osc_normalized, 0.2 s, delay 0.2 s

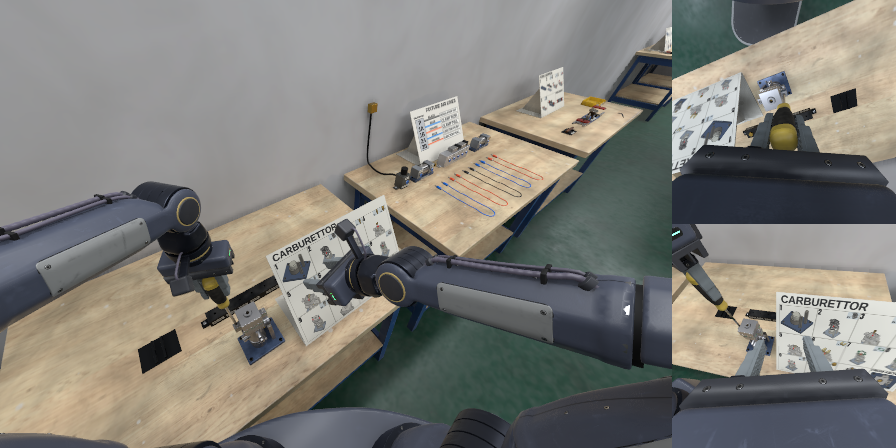R 376 9 324, 51 57 -64, 75 -67 0, 54. L 360 224 307, 0 0 -100, -15 99 0, 30. Base. Camera 54 -5 771, 72 -5 -69, -6 -100 0

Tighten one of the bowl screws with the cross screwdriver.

[0.000, 0.000, 0.000, 0.000, 0.000, 0.000, 0.01, 0.002, -0.001, 0.001, 0.000, 0.000, 0.000, 1.00, 0.000, 0.000, 0.000]
